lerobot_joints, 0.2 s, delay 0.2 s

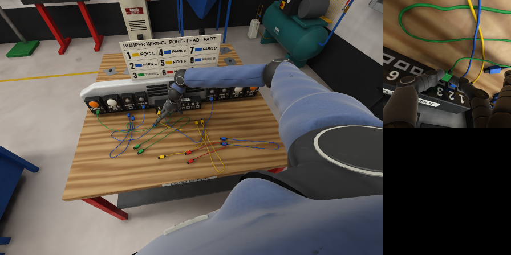R joints 61 47 -83 91 -53 -31 22, 855 -311 903, 38 3 -92, -13 99 -2, 66, tips 0 -18 175, 15 126 155, -15 16 178. Torso joints 944. Base. Head -30 53. Camera 122 -46 1752, 52 -30 -80, -51 -86 0
{"j1.pos": 60.7, "j2.pos": 47.3, "j3.pos": -83.3, "j4.pos": 90.7, "j5.pos": -53.0, "j6.pos": -31.4, "j7.pos": 22.4, "grip.pos": 44, "thumb_x.pos": 0.0, "thumb_y.pos": -17.6, "thumb_z.pos": 174.6, "index_x.pos": 15.2, "index_y.pos": 126.1, "index_z.pos": 155.4, "middle_x.pos": -15.2, "middle_y.pos": 16.4, "middle_z.pos": 178.0, "t1.pos": 944.2, "forward.pos": 0.0, "left.pos": 0.0, "turn_left.pos": 0.0, "pan.pos": -30.5, "tilt.pos": 52.6}

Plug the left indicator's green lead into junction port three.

{"j1.pos": 60.8, "j2.pos": 47.1, "j3.pos": -83.3, "j4.pos": 90.6, "j5.pos": -53.4, "j6.pos": -31.6, "j7.pos": 22.8, "grip.pos": 34, "thumb_x.pos": 0.0, "thumb_y.pos": -14.9, "thumb_z.pos": 173.7, "index_x.pos": 15.2, "index_y.pos": 126.3, "index_z.pos": 155.3, "middle_x.pos": -15.2, "middle_y.pos": 12.9, "middle_z.pos": 176.0, "t1.pos": 944.2, "forward.pos": 0.1, "left.pos": 0.0, "turn_left.pos": 0.0, "pan.pos": -30.4, "tilt.pos": 52.6}
